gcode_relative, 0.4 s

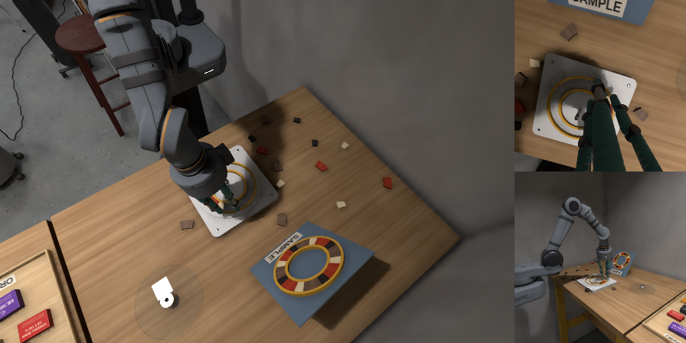R 561 -80 62, 20 17 -97, 85 -51 8, 37. Base. Camera 785 -159 681, -37 28 -89, 57 82 2

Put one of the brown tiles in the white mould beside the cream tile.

G91 G1 X45.4 Y40.5 Z1.7 A-1.4 B7.4 C-25.6 S36.6
